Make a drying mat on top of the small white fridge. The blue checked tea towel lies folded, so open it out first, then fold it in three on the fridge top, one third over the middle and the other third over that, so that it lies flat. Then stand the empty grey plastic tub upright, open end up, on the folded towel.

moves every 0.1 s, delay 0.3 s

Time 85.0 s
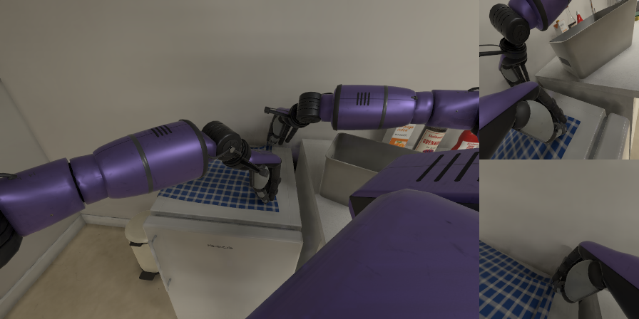C535 R538630476475595520513482598000t526578714i536599719m507597718r478595713l451599691e660548364 L525642394513599495437505422000t526428717i537406719m507406719r478408713l452405691e404560290 E462534

Lt503472489i499516494m501507497
hold
hold
hold
hold
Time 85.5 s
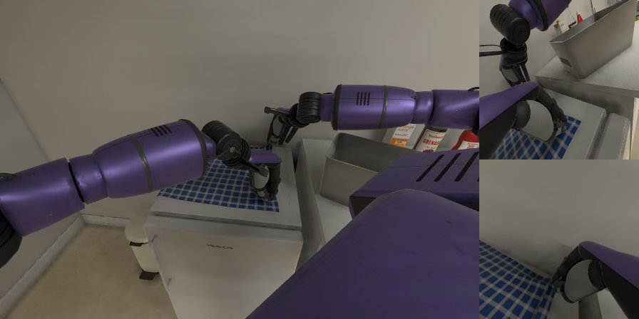C535 R538630476475595520513482598000t526578714i536599719m507597718r478595713l451599691e660548364 L524641394513599495437505422000t526423716i538406719m507410718r478408713l452404691e404560290 E462534

hold
hold
L501497499500499499500
L502496499499497499500
L502493500498495498500
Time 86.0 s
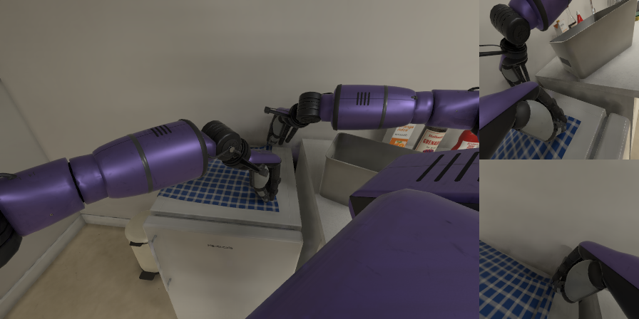C535 R538630476475595520513482598000t526578714i536599719m507597718r478595713l451599691e660548364 L524641394513599495437505422000t526423716i538406719m507410717r478408713l452404691e404560291 E462534

L503491500497493496500
L502490500497492495500
L502491500497491495500
L503492500497490495500
L504494500496490495500
